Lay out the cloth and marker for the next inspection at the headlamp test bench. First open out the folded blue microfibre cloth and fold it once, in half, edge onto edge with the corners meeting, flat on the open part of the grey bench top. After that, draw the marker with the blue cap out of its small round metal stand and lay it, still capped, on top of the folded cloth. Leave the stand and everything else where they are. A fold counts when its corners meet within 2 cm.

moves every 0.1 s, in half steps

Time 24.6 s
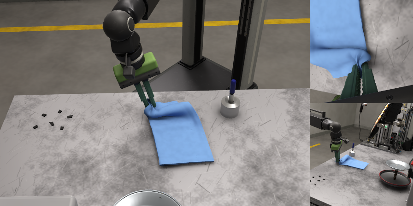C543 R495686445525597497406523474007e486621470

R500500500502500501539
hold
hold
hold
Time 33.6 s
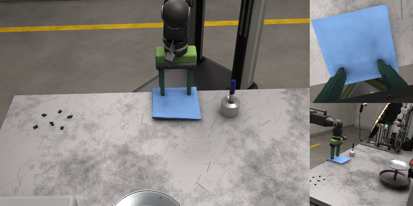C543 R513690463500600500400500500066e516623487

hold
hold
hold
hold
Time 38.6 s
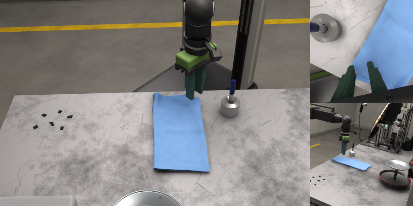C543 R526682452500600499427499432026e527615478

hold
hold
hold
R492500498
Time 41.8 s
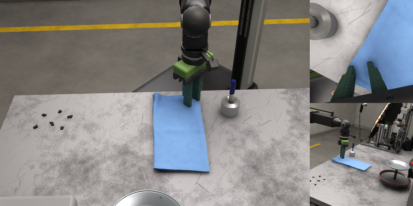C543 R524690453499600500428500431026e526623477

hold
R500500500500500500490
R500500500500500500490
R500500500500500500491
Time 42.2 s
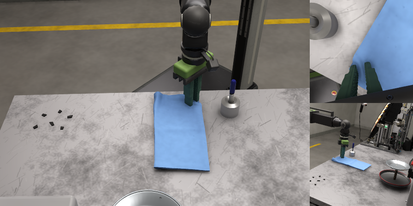C543 R524690453499600500428500431010e526623477

R500500500500500500492
R500500500501500498495
hold
hold
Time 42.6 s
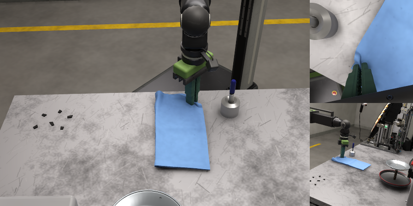C543 R524690453500600500428500431004e526623477

hold
hold
R500500500500500500490
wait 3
R500496500
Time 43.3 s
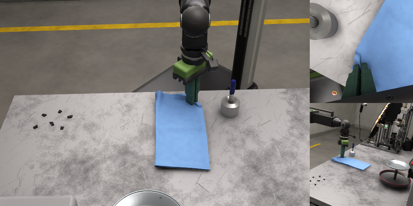C543 R524690453500600500428500431004e526623477

R500486500e501486498
R500474500e501474498
R500470500e501470498
R500478500
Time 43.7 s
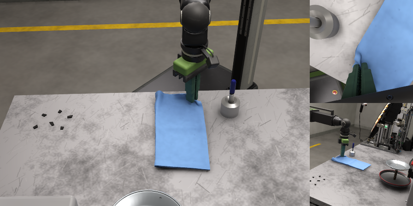C543 R524687453500600500428500431004e526620477

hold
hold
hold
R498498499494502494500
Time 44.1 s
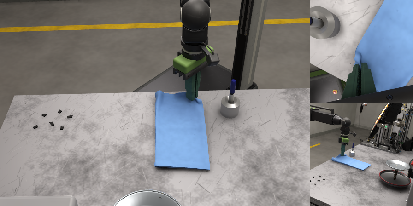C543 R524685453500600500428500431004e526618477

R494496499487506486500
R491494500480508478500
R488488500475512470500
R488482500471512466500
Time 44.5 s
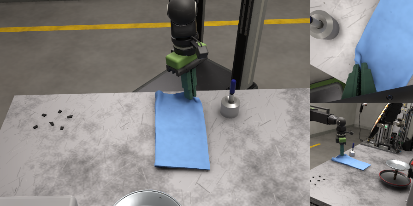C543 R523684453512599489425502434004e519618483

R487476500472514464500
R480472498475520466500
R473470499482526467500
R467470498488532468500
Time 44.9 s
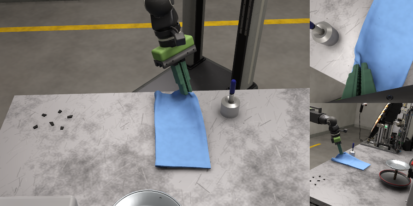C543 R520680452528592474418508443004e508618494

R464470499492536468500
R462472498497536469500
R460474499501538469500
R458478498505538471500
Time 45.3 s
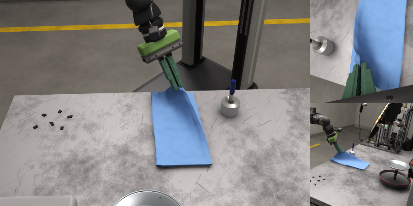C543 R513676452538586465411523460004e497618499

R458480498506540472500
R456482497508540473500
R455486498512540474500
R455488498513540475500
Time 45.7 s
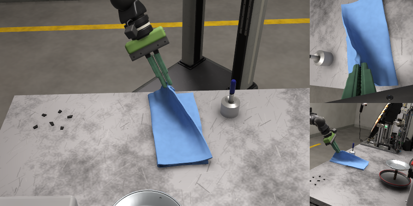C543 R507673452541582461409536479004e488618502

R455492498515540476500
R455496498519540478500
R455498498520540479500
R455502498521540482500
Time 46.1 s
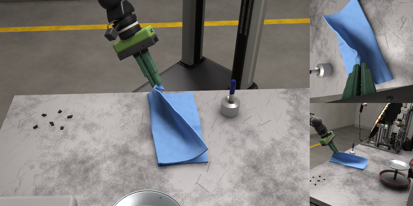C543 R499672452543581459413549507004e481618502

R456506497523540483500
R456508497524540486500
R455510498526540487500
R455514498526538489500
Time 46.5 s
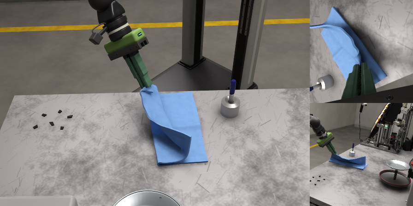C543 R492673451541582461422554533004e476618501

R454518497528536495500
R449530497530528507500
R445540497532518520500
R449544497532508529500
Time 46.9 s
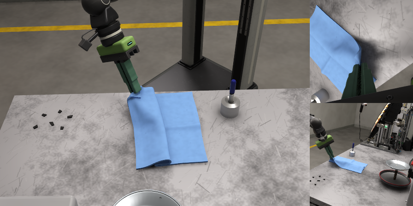C543 R483678451532590470427544552004e473618495

R458540498532502533500
R469532499528500531500
R475522500522500526500
R484514500515500518500
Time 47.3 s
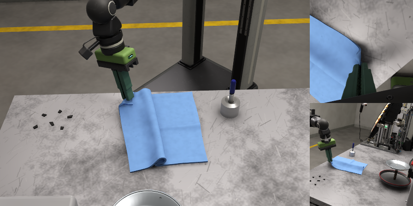C543 R478683451517597484421524557004e476618486

R491506500
hold
hold
hold
R489502503504500505500
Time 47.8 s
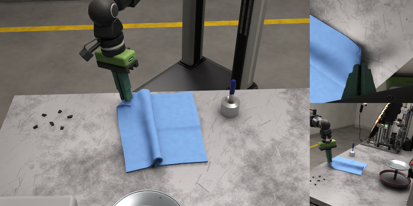C543 R477684451515598486421520558004e477618483

R477504508509500509500
R460508515515500515500
R449508518517500519500
R452506517517500519500
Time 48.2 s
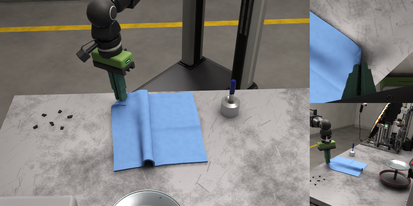C543 R472685453508599492420512558004e476618481

R460504515515500515500
R475502509
hold
R495500502503500504500
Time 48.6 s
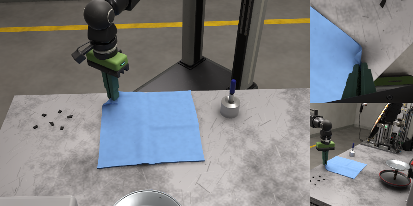C543 R467685455502600498419503559004e475618479

hold
hold
hold
R500500500500500500540
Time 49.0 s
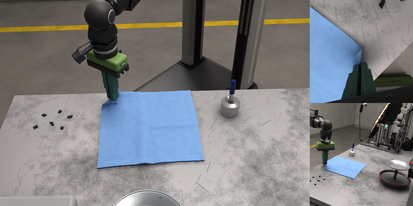C543 R467685455502600499419502559004e475618479

hold
hold
hold
hold
